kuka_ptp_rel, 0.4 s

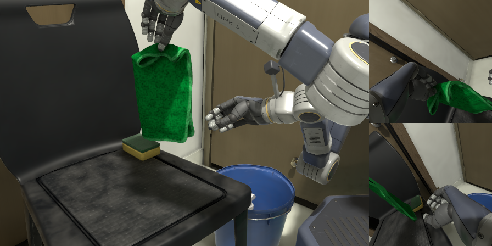R joints -29 29 -16 110 -65 -108 118, 498 -115 563, 88 0 -47, 0 -100 0, 26, tips 15 26 124, 21 68 125, 4 67 125, -13 68 122, -28 70 110. L joints 4 107 -68 34 126 -71 -62, 615 -99 764, 25 -41 -88, 8 91 -41, 1, tips 14 -34 125, 24 -51 126, 4 -50 126, -13 -47 122, -27 -49 110. Torso joints 68. Camera 626 703 904, -7 -92 -38, -100 7 0

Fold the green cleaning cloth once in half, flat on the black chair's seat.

R: GRIP(26.2)
L: GRIP(0.0)
